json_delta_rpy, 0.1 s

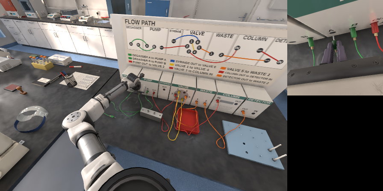R 911 -73 60, 45 -22 -87, -44 -90 0, 11. Base. Head -8 44. Camera 251 -11 660, 71 -10 -69, -14 -99 0

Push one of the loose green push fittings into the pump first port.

{"arm": {"position": {"x": 3.0, "y": -1.0, "z": -0.1}, "grip": 0.00}}
